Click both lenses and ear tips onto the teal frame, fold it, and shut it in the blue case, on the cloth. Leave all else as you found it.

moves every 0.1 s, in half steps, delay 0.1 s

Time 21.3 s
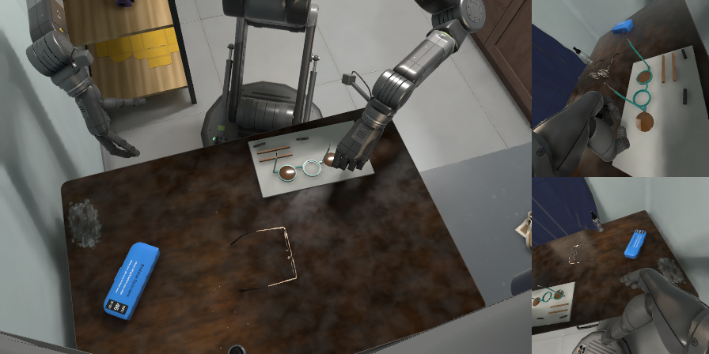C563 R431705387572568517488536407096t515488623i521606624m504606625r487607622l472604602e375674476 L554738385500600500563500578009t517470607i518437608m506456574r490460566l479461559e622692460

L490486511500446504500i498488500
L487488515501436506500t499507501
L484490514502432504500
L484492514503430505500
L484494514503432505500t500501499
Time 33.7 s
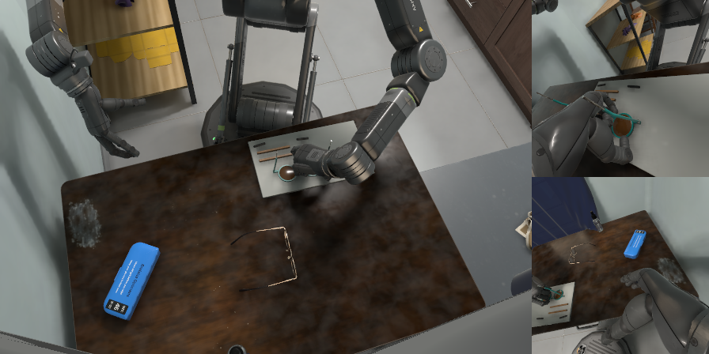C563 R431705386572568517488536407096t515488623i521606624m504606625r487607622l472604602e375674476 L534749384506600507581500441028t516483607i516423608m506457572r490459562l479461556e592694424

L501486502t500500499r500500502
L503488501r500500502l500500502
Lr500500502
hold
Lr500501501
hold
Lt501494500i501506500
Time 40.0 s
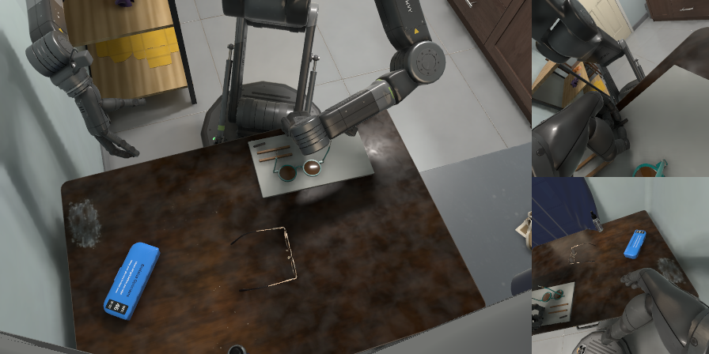C563 R431705386572568517488536407096t515488623i521606624m504606625r487607622l472604602e375674476 L528750406500600500512500401004t518467606i518440608m506457574r490460566l478460560e591691421

Li500505500
Lt500499500i500505500
Lt500498500i500505500
L501500502t500497500
Lt500501499i500501499
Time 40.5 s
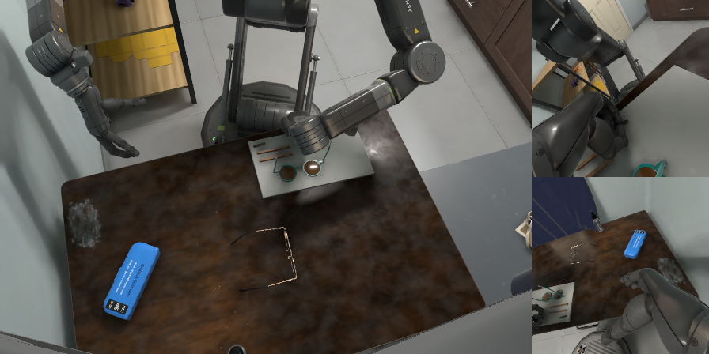C563 R431705386572568517488536407096t515488623i521606624m504606625r487607622l472604602e375674476 L528750406500600500512500401000t518464606i519446608m506457574r490460566l478460560e591691421

Lt501499498i501503497m500500499r500500499l501500499
Lt501498498i501504497m500500497r500500497l501500497
Lt500496498
Lm500500497r500500497l500500497
Lm500500497r500500497l500500498
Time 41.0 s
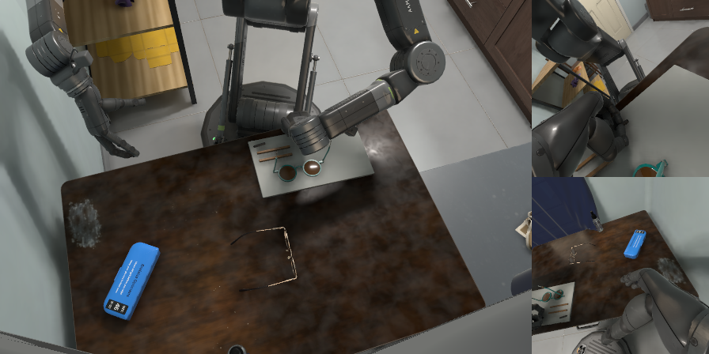C563 R431705386572568517488536407096t515488623i521606624m504606625r487607622l472604602e375674476 L528750406500600500512500401000t518464606i519447607m507457571r490460564l479460557e591692421

Lm500500497r500500497l500500498
Lt500497499m500500497r500500497l500499498
L501488502
L503472501498498501500m500500497r500499498l500499498
L504454500490492507500
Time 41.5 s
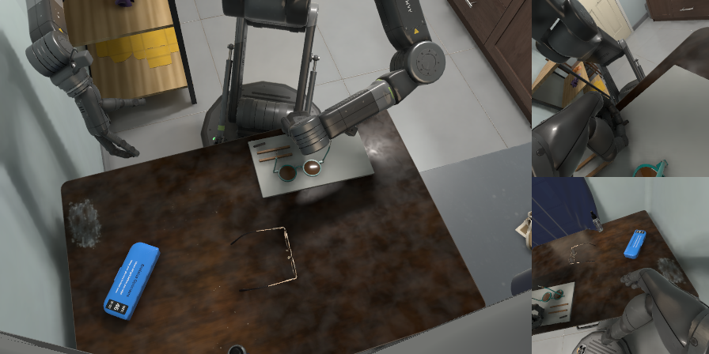C563 R431705386572568517488536407096t515488623i521606624m504606625r487607622l472604602e375674476 L528750406500600500512500401000t518464606i519447608m507456567r490460560l478460554e591691421

L508446498481484516500
L514442496471474523500t500496499m500499499r499499499
L518440491464466531500
L519442489460462532500
L520446486459462535500
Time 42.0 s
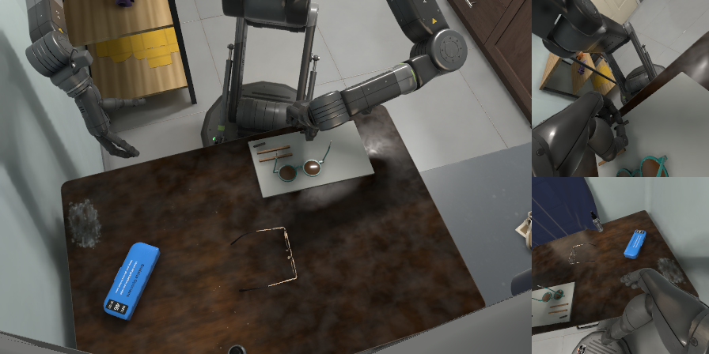C563 R431705386572568517488536407096t515488623i521606624m504606625r487607622l472604602e375674476 L529737404488598482529486405000t518463606i519447608m507456564r490459558l478459553e604687427

L517450485457462536500
L519452484457462536500
L517456485456462534500
L518458483456462534500
L516458482456462534500
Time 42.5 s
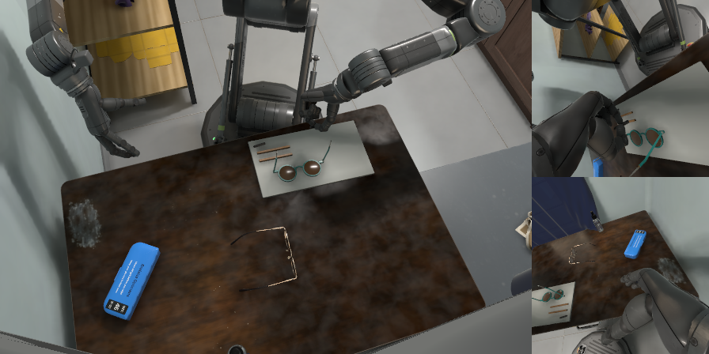C563 R431705387572568517488536407096t515488623i521606624m504606625r487607622l472604602e375674476 L533725399475579444563469429000t518463606i519447608m507456564r490459558l478459553e624677445

L517460479456462534500
L513462481458464533500
L512464483460468532500
L509466482462470531500
L510470480464470531500
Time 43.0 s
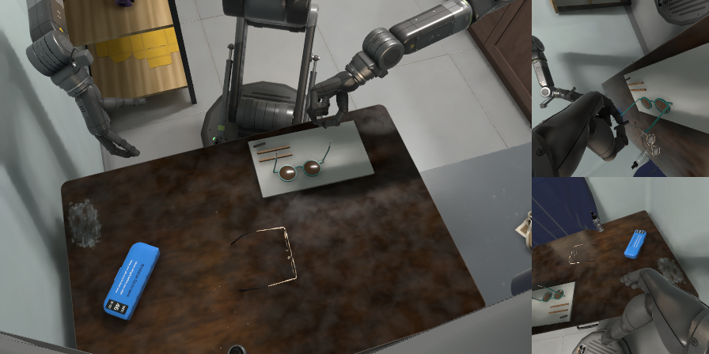C563 R431705387572568517488536407096t515488623i521606624m504606625r487607622l472604602e375674476 L537714393480547414588471463000t518463606i519447608m507456564r490459558l478459553e634668460

L511470477464468531500
L515474475463466529500
L518478472461464530500
L515492475465466525500
L510506480470472521500
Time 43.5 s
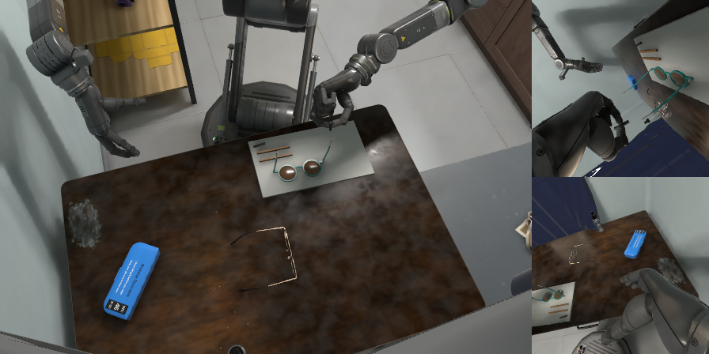C563 R431705387572568517488536407096t515488623i521606624m504606625r487607622l472604602e375674476 L540706387495516401599489494000t518463606i519447608m507456564r490459558l478459553e626691482

L504520489478480515500
L502528495486488509500
L501524497
hold
hold
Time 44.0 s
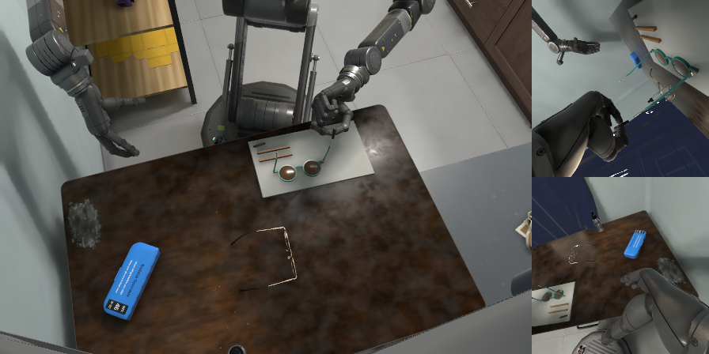C563 R431705387572568517488536407096t515488623i521606624m504606625r487607622l472604602e375674476 L542710385510500401599501510000t518463606i519447608m507456564r490459558l478459553e606710498

hold
hold
hold
L499500498
hold
L501500497
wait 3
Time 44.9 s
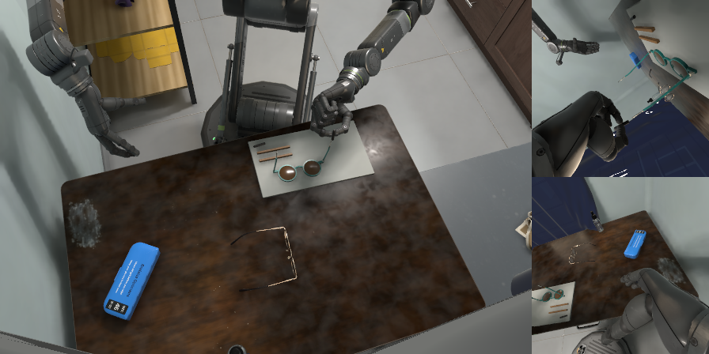C563 R431705387572568517488536407096t515488623i521606624m504606625r487607622l472604602e375674476 L542710384510500400600501510000t518463606i519447608m507456564r490459558l478459553e606710498

L499498498508500503500
L499498498518500505500
L498496496523500507500
L500498496522500505500
L501502497515500504500
L501506497
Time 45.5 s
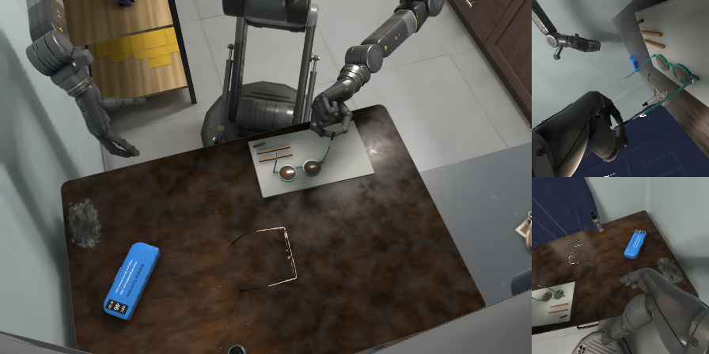C563 R431705387572568517488536407096t515488623i521606624m504606625r487607622l472604602e375674476 L542710384510513401599503510000t518463606i519447608m507456564r490459558l478459553e611707492

L500510500
L500508500
hold
hold
hold
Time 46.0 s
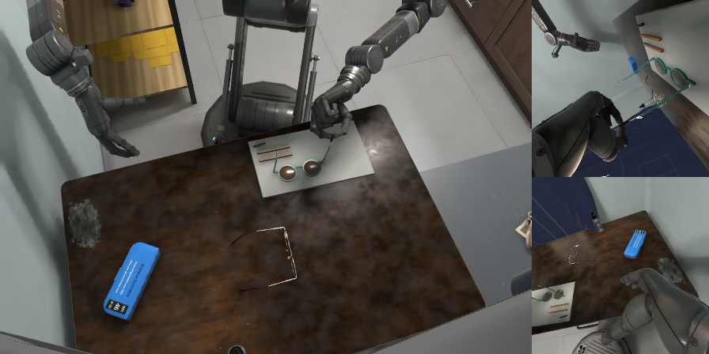C563 R431705387572568517488536407096t515488623i521606624m504606625r487607622l472604602e375674476 L542712384510516402599503510000t518463606i519447608m507456564r490459558l478459553e612707492

hold
L500500500
L500502500
L500504500
L502506499
L502510499
L502512499
L500514500
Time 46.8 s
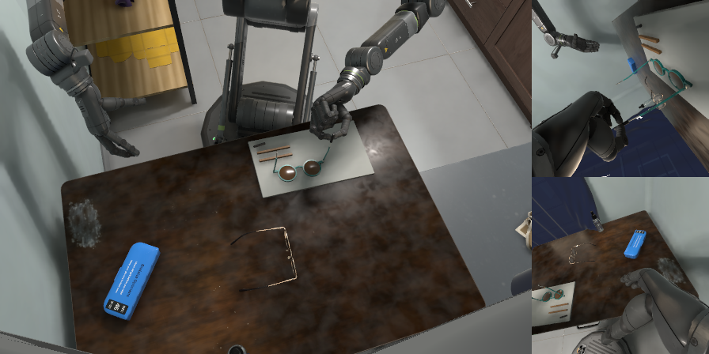C563 R431705387572568517488536407096t515488623i521606624m504606625r487607622l472604602e375674476 L542714384510516402599503510000t518463606i519447608m507456564r490459558l478459553e611707492

L500512500t501496498i500504499r500499499
hold
L502498499
hold
hold
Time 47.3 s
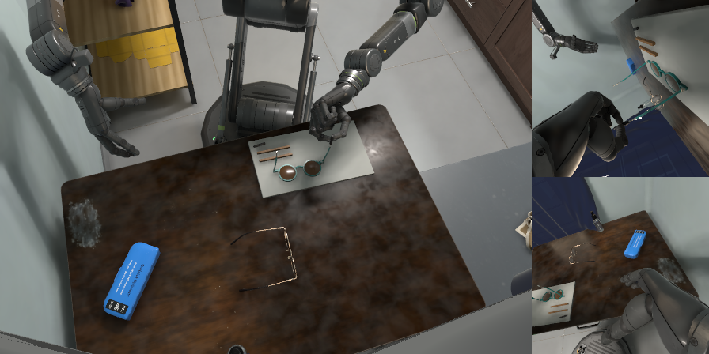C563 R431705387572568517488536407096t515488623i521606624m504606625r487607622l472604602e375674476 L542715384510516402599503510000t518463606i519447609m507456564r490458557l478459552e610707493

hold
hold
hold
Li501504497
Lt502492495i502508494m500500501r500500501
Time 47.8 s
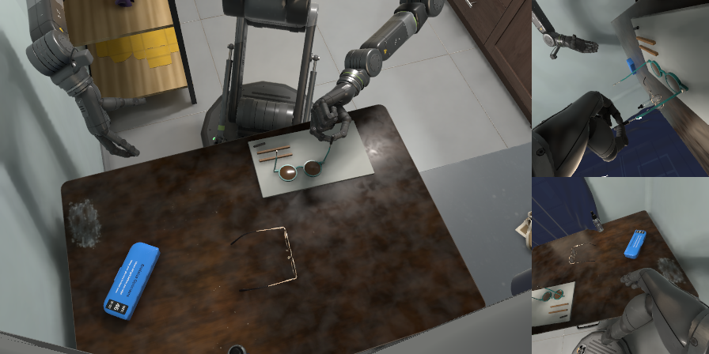C563 R431705387572568517488536407096t515488623i521606624m504606625r487607622l472604602e375674476 L542715384510516402599503510000t518463606i519448609m507456564r490458557l478459552e611707493

L500500500t502487492i503512491
L500504500m500500499r500499499l500499499
L500508500t501486492i502513491
L500512500
L502516499
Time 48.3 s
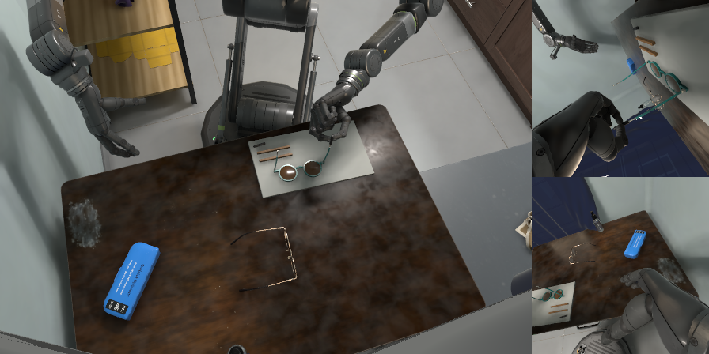C563 R431705387572568517488536407096t515488623i521606624m504606625r487607622l472604602e375674476 L542716384509515402599503510000t518463606i519448609m507456564r490457557l478458552e610707493

L502516499
L502516499
L500516500
L502518499
L502518499
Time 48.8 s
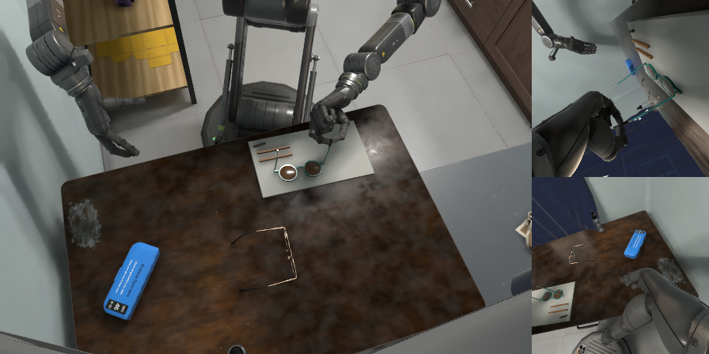C563 R431705387572568517488536407096t515488623i521606624m504606625r487607622l472604602e375674476 L542718384509515402599503510000t517463606i519448609m507456564r490457557l478458551e609708494

hold
hold
hold
L502500499500500500500
hold
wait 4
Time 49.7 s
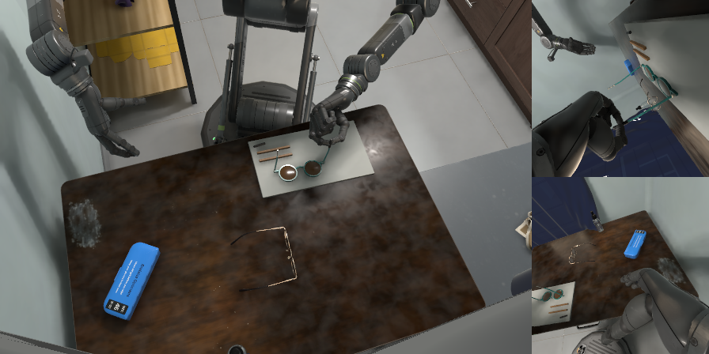C563 R431705387572568517488536407096t515488623i521606624m504606625r487607622l472604602e375674476 L542720384510515402599503510000t517462606i519448609m507456564r490457557l478458551e608709495

hold
Lt504487493m500499499r500500499l500500499
Lt503489494i502512492
Lt501495498i501506497
Lt499500500i499500500m500501501r500500501l500500501
Lt500501500i500499500r500500501
Lt500502500i500498500
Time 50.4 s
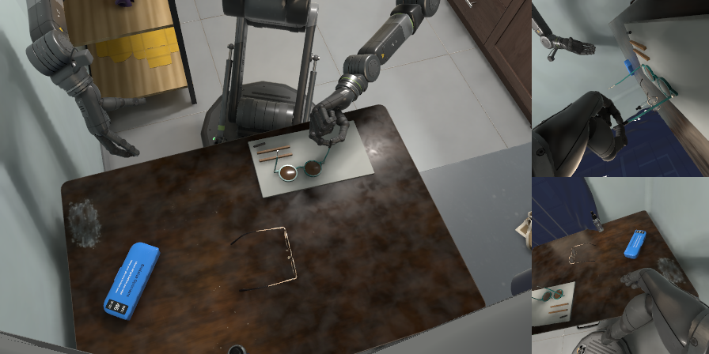C563 R431705387572568517488536407096t515488623i521606624m504606625r487607622l472604602e375674476 L542720384510515402599503510000t517463606i519447609m507455563r490457556l478458551e608709495

Lt500503500i500498500
Lt500504500i499496500
Lt500505500i499492499m500501505r500501504l501502502
Lt501503500m500501507l500501503
Lt501500500m500501507l501502505
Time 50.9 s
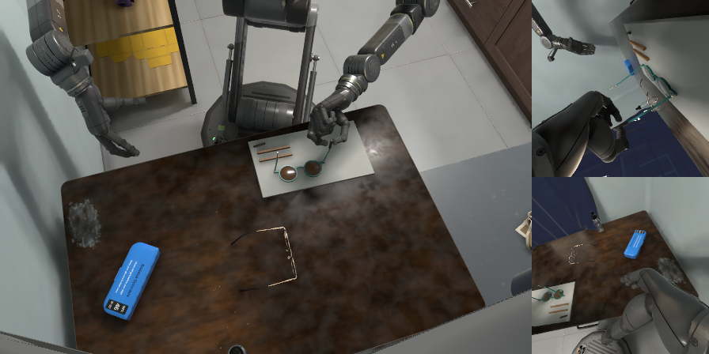C563 R431705387572568517488536407096t515488623i521606624m504606625r487607622l472604602e375674476 L542720384510515402599503510005t517468606i518441608m507457566r490458559l478459553e608709495

Lm500500505r500502504l500500503
L500492500m500499504r500502504l500500503
L500482500r500501504l500500502
L500472500
L502466499502500499500r500500502l501500501
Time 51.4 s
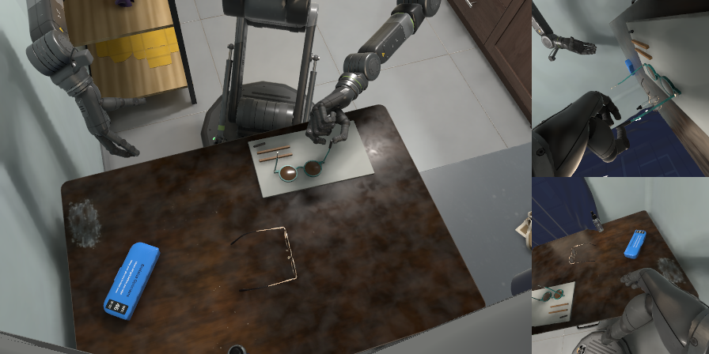C563 R431705387572568517488536407096t515488623i521606624m504606625r487607622l472604602e375674476 L542718384509515402599503510006t518467606i518438608m507456574r490460565l478460558e609708494

L502472499r500500501l501500501
hold
Ll500501501
hold
hold
L497478499505504497500
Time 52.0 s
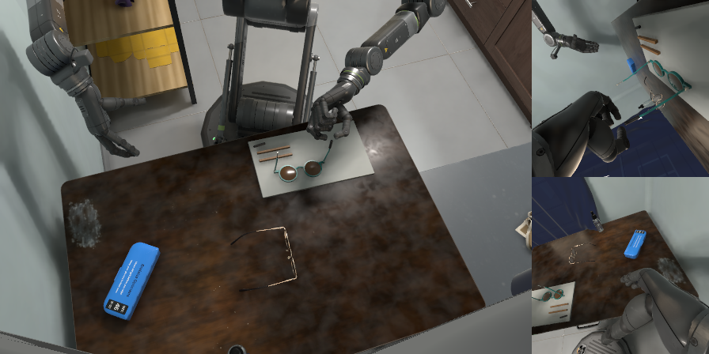C563 R431705387572568517488536407096t515488623i521606624m504606625r487607622l472604602e375674476 L542714384509516402599503510006t518467606i518438608m507456574r490460566l478461560e611707492

L494458501512510492500
L477446507524520484500l501500500
L462460513534526479500
L451478519543532473500e551408356
L448496520546534471500
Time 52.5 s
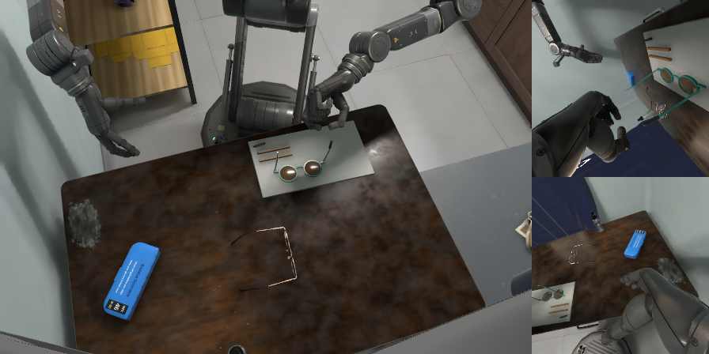C563 R431705387571568517488536407096t515488623i521606624m504606625r487607622l472604602e375674476 L536706386499532405600491496006t518467606i518438608m507456574r490460566l479461560e624694475

L442510523548536471500
L440520522550538470500
L437528521552540469500
L436534519553542468500
L438540518553542468500
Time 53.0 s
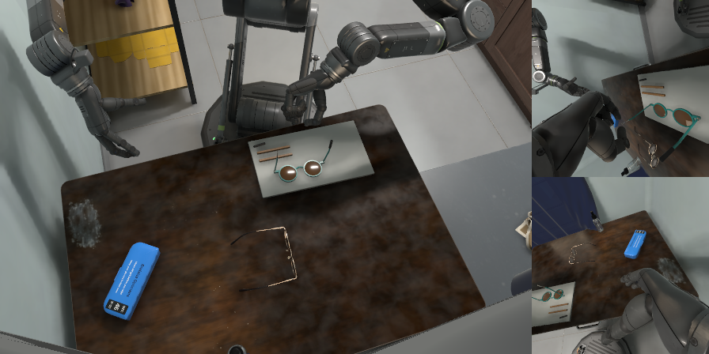C563 R431705387571568517488536407096t515488623i521606624m504606625r487607622l472604602e375674476 L522712392487568428588475461006t518467606i518438608m507456574r490460566l479461560e620685445

L438546518554542470500
L441550517553540468500
L443556516552538469500
L445562515550538470500
L448568516550538470500
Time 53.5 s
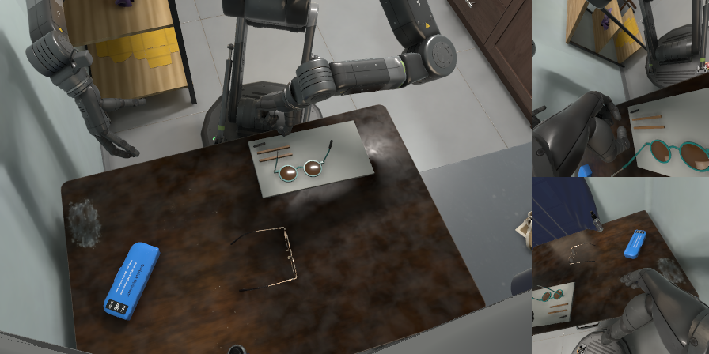C563 R431705386572568517488536407096t515488623i521606624m504606625r487607622l472604602e375674476 L508725397491594468562480424006t518467606i518438608m507456574r490460566l479461560e596689423

L455568512544534472500
L465566510537528476500
L478558506527522483500
L488548503520516486500
L496530502512510492500
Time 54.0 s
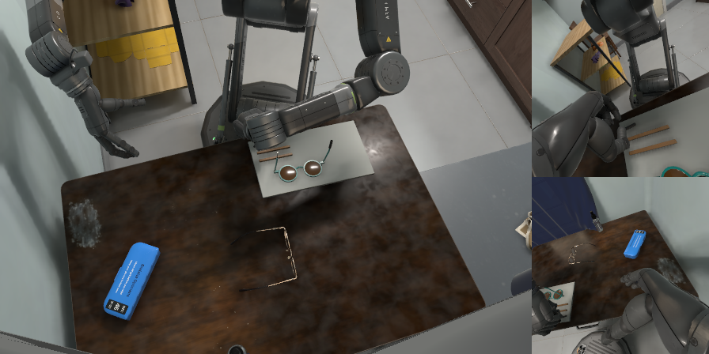C563 R431705386572568517488536407096t515488623i521606624m504606625r487607622l472604602e375674476 L499741401507600500538497408006t518467606i518438608m507456574r490460566l479461560e570692414

hold
L501502502
hold
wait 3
L503498501
L504498503
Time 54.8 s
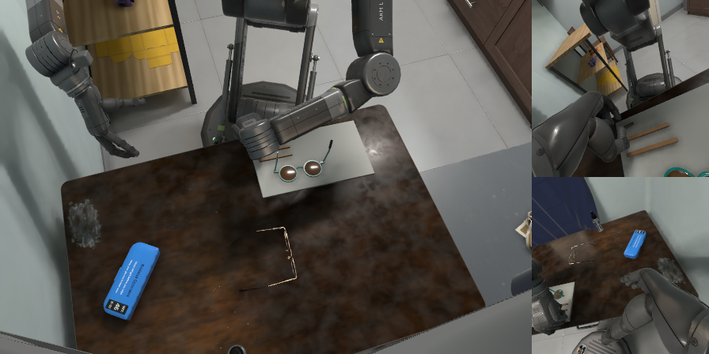C563 R431705386572568517488536407096t515488623i521606624m504606625r487607622l472604602e375674476 L499744401509599503535500406006t518467606i518438608m507456574r490460566l479461560e565692414

hold
hold
hold
L503510501
L504522503
L502526504
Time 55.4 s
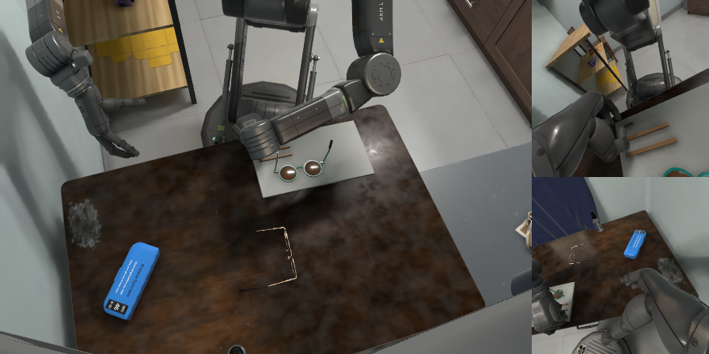C563 R431705386572568517488536407096t515488623i521606624m504606625r487607622l472604602e375674476 L499745401509599503535500407006t518467606i518438608m507456574r490460566l479461560e565693414

L502518504
L501508502500502500500
hold
hold
hold
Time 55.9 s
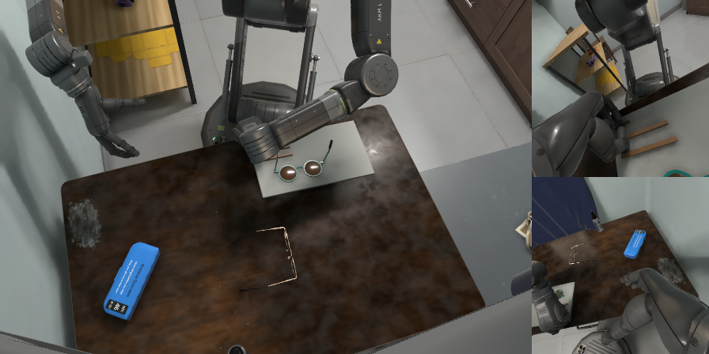C563 R431705386572568517488536407096t515488623i521606624m504606625r487607622l472604602e375674476 L499749401510599504535500406006t518467606i518438608m507456574r490460566l479461560e564694415

L502500504t500498500i500503500
L501502506t500497499i500503498
L500504509t500499500i500502500
L499502507t500498499i500503499
L499502507t500495497i501506497m500500497r500500497l500500498
L500504504t501491496i502509495
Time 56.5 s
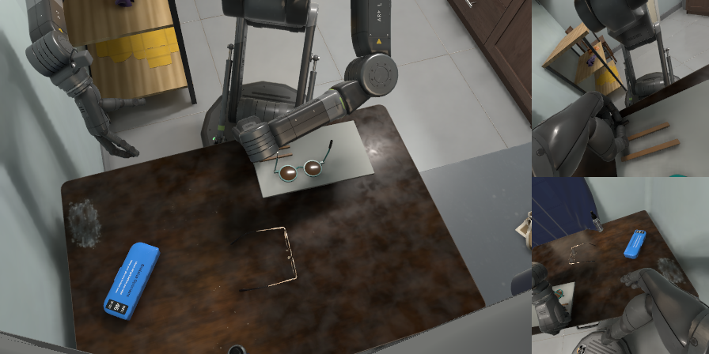C563 R431705387572568517488536407096t515488623i521606624m504606625r487607622l472604602e375674476 L499749402510599503535500406001t518465605i518442607m507456574r490460566l479461560e564694415

Lt500502501i500498501m499500501r500500501l500500501
Lt500504503m499500502r500500502
Lt499506504
Lt499505503i498495504m500500501
Lt499502501i498495504
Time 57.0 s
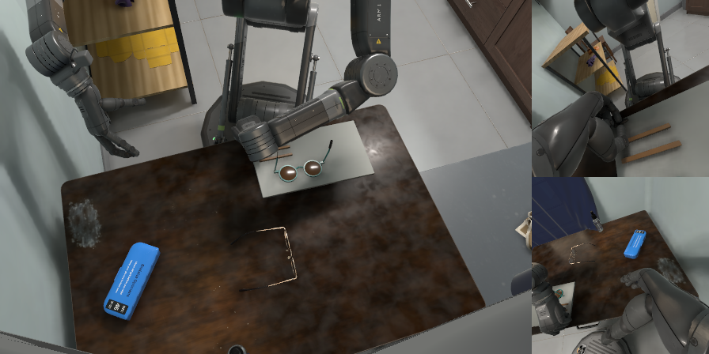C563 R431705387572568517488536407096t515488623i521606624m504606625r487607622l472604602e375674476 L499750403510599503535500406000t518465606i519443605m506456574r490460566l479461560e564695416

hold
Li500500499
L503502501t499504501i500500499
L502500504
hold
L502500504t500503502
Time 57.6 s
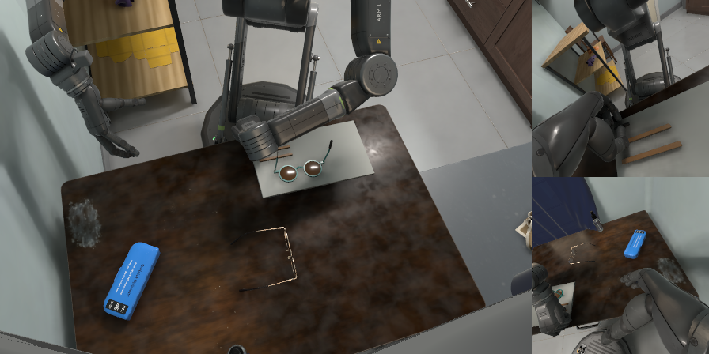C563 R431705387572568517488536407096t515488623i521606624m504606625r487607622l472604602e375674476 L499750403510599503535500406004t517466606i518439608m506456574r490460566l479461560e564695416

hold
hold
L503502501
hold
Lt500502500
hold
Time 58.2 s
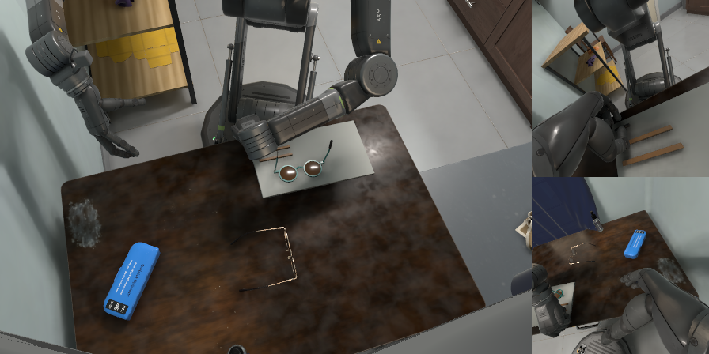C563 R431705387572568517488536407096t515488623i521606624m504606625r487607622l472604602e375674476 L498749403510599503535500406005t518468607i518439608m506456574r490460566l479461560e564695416

Lt499501500
hold
Lt500499501i501503500
Lt500496500i501505500
Lt500496500i500505500
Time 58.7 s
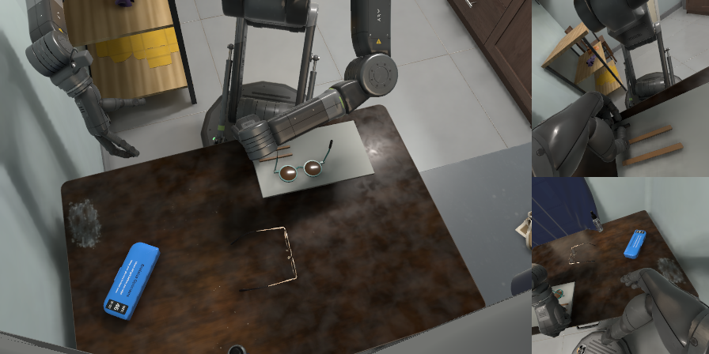C563 R431705387572568517488536407096t515488623i521606624m504606625r487607622l472604602e375674476 L498749403510599503535499406004t517468607i519441608m506456574r490460566l479461560e564695416

L503500501t500496500i500505500
Li501505500
Lt500498500i501505500
Lt500497499i500503499
Lt500500499
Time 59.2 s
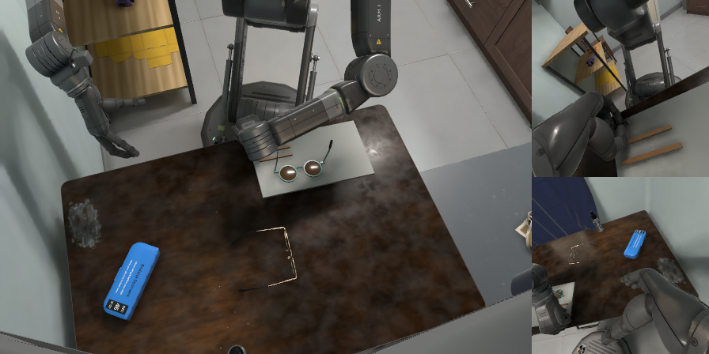C563 R431705386572568517488536407096t515488623i521606624m504606625r487607622l472604602e375674476 L498750403510599503535500406000t518464607i519447609m506456574r490460566l479461560e564695416

Lt500498498i500504497m500500498r500499498l500500498
L501500502i501504497m500500497r500500497l501500497
Lt500496498i501505497m500500497r500500497
L503500501m500500497r500500497l501500497
L503500501m500500497r500500497
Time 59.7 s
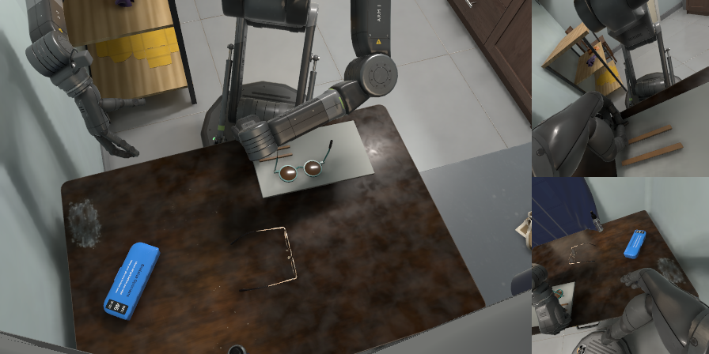C563 R431705386572568517488536407096t515488623i521606624m504606625r487607622l472604602e375674476 L498750403510599503535500406000t518464606i519448608m506456571r490460563l479461557e564695416

Lm500500497r500500497l500500498
Lm500500497r500500497l500500498
hold
Lm500500497r500499498l500499498
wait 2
L503494501r499498499l500499499
